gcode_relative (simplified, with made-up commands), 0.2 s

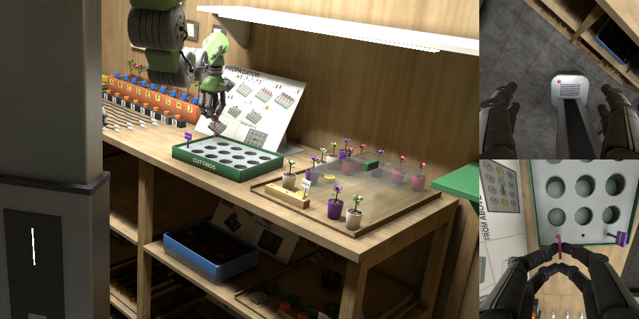R 677 -226 965, -1 -1 -100, -85 52 1, 0, tips 18 -5 146, 18 9 146, -18 4 146, -18 -6 145. L 366 132 987, 0 0 -100, 0 -100 0, 126, tips 18 74 147, 18 -74 147, -18 -74 147, -18 74 147. Base. Camera -1182 -587 1473, 94 12 -33, 16 -98 8

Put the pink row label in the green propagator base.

T1 G91 G1 X5.8 Y4.3 Z-8.8
